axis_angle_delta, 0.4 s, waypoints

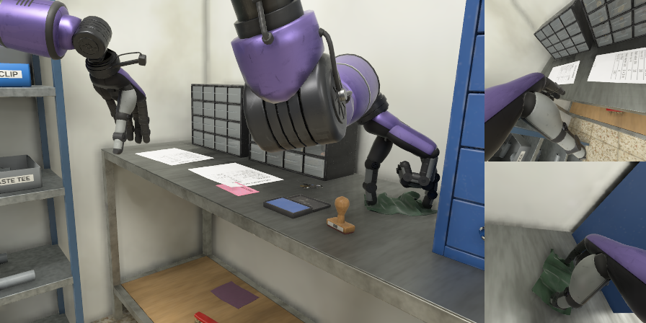R 625 -812 906, 0 0 -100, -3 -100 0, 75, tips 26 13 218, 26 151 219, 10 76 130, -18 70 116, -37 68 104. L 764 -25 1008, 0 0 -100, -100 0 0, 168, tips 26 19 216, 37 -182 218, 7 -183 219, -22 -184 213, -49 -181 180. Camera -349 -502 1207, 97 11 -22, 11 -99 1

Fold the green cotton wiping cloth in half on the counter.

right position: -0.2 -0.4 -0.6; rotation: 0.86 0.48 -0.16 0.4; gripper: 8.5; thumb: 0.1 -0.7 -0.1; index: 0.1 0.7 0.0; middle: 0.1 0.0 0.0; ring: 0.0 0.0 -0.1; little: 0.0 0.0 0.0
left position: 0.0 0.0 0.0; rotation: 0.98 -0.13 -0.14 0.1
